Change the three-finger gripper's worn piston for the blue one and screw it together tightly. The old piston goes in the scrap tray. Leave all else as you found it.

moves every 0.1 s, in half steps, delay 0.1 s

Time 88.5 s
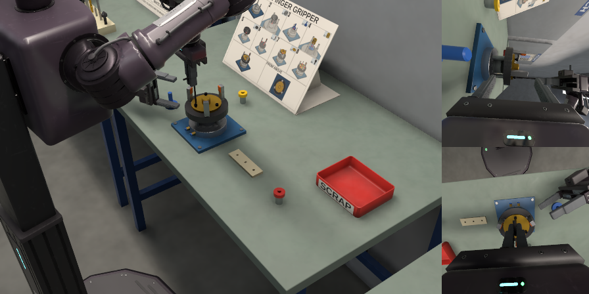C539 R472698562500600500477500597005e501603498 L458716579589500454500400500085e349654618

R499498504500616500500e496502509
R499498504500616500500e496500507
R501498502500616500500e495498505
R502498501500618500500e499502504
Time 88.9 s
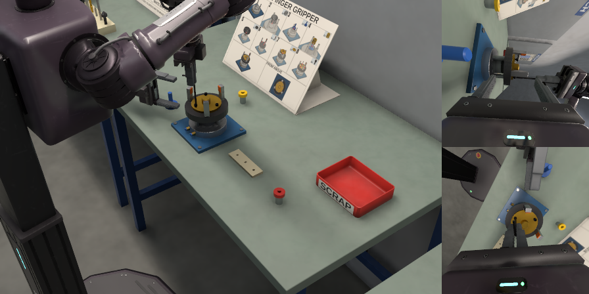C539 R472697563500600500551500586005e500603499 L458716579589500454500400500085e349654618

R504498501500618500500e503508503
R506498500500616500500e501502502
R508500498500616500500e502506499
R505500496500608500500e498498501
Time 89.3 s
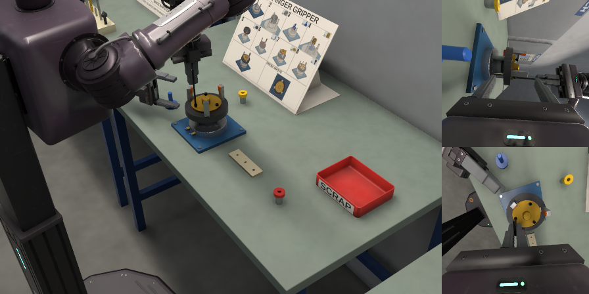C539 R473697564500600500599500515005e501604499 L458716579589500454500400500085e349654618

R503500497501568502500
R501502498
R499508496500504500500
R499510496e496500507
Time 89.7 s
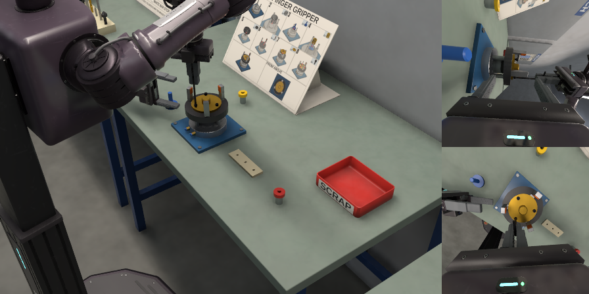C539 R474698564500600500596500474005e501604499 L458716579589500454500400500085e349654618

hold
hold
R497502497502450499500
R495500495502400499500e487480504
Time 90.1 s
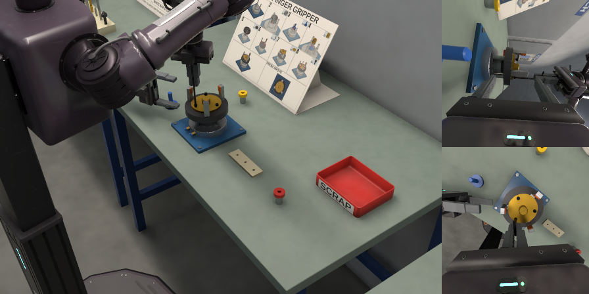C539 R473699564500600500597500478005e500603499 L458716579589500454500400500085e349654618

R495500495500384500500
R494502493500384500500e481474507
R494502493500384500500e481470505
R495502491502382499500e478472504
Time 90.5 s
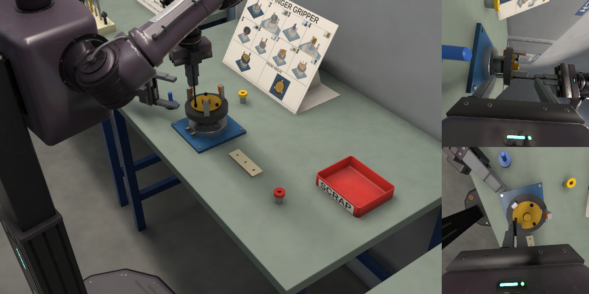C539 R472699563499600500580500560005e496596500 L458716579589500454500400500085e349654618

R497502490502384499500e480474504
R499502490499384498500e478474504
R500502492499384498500e476474505
R502502491500384500500e476474503
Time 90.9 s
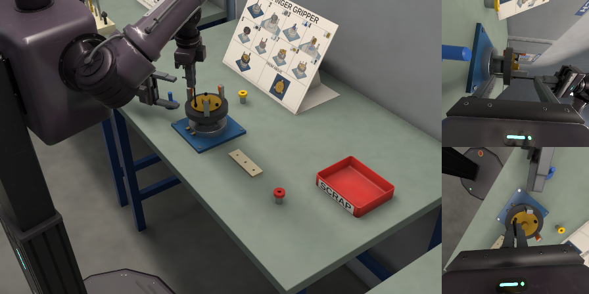C539 R471699562500600500503500600005e492590500 L458716579589500454500400500085e349654618

R504502491502384499500e476472503
R504502491502382499500e474472503
R506502492501384498500e480482504
R507502494501384498500e488492503
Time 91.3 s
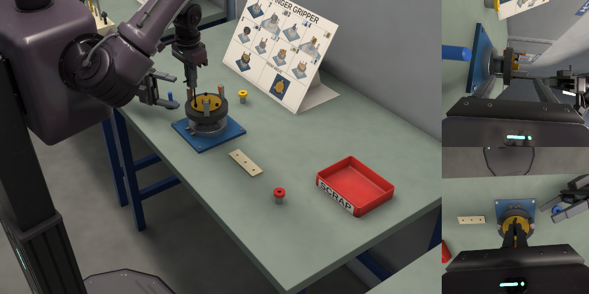C539 R472699561499600500425500566005e487584499 L458716579589500454500400500085e349654618

R507500496500384500500e493496504
R508500498500384500500e495498504
R506502500502384499500e501504502
R506502500502384499500e511512501
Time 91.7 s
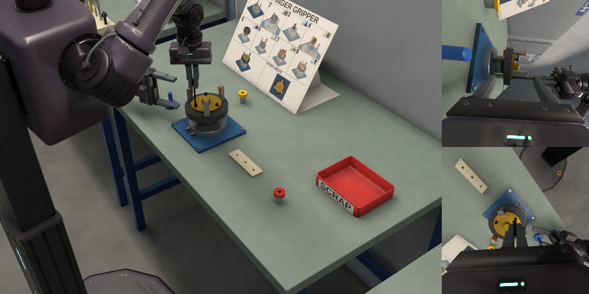C539 R474699560500600499401499484005e486583499 L458716579589500454500400500085e349654618

R505502503502384499500e517516501
R505502503502384499500e507508504
R503502503502382499500e511514503
R501500504500382500500e512516505
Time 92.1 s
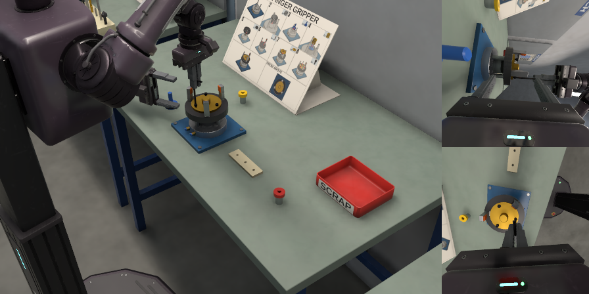C539 R475699561500600500450500413005e488585499 L458716579589500454500400500085e349654618

R499500504500384500500e504510507
R499500504501392502500
R498494501501434502500
R499488498502486499500
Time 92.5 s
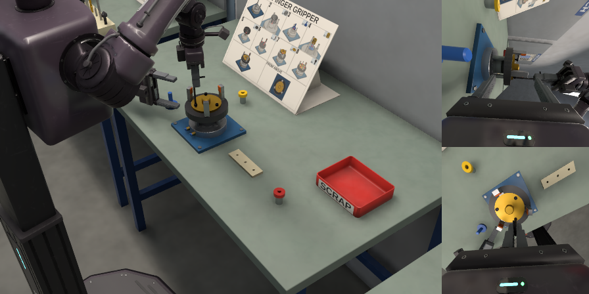C539 R475699563500600500529500404005e487585500 L458716579589500454500400500085e349654618

R498488494502546499500
R500494492500592500500
R501500489500612500500
R500500492500616500500
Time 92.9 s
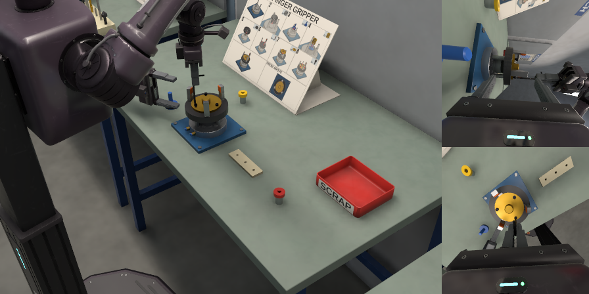C539 R475697562500600500486500401005e491588498 L458716579589500454500400500085e349654618

R498498492500616500500
R495498491500616500500
R493498491500616500500e518526499
R494500493500616500500e515524502
